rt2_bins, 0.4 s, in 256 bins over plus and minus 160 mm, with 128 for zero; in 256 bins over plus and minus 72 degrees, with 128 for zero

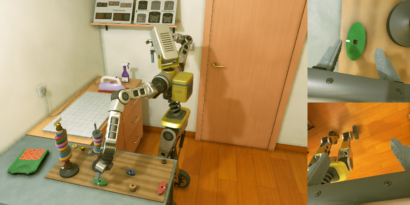R 273 -297 1256, 0 0 -100, 0 -100 0, 110. L 155 728 924, 38 1 -93, 4 -100 1, 60. Base. Camera -535 1504 1894, 37 -80 -47, -91 -41 -2

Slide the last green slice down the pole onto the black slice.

0 128 128 128 128 128 128 0 130 130 115 128 128 133 117 128 128 128
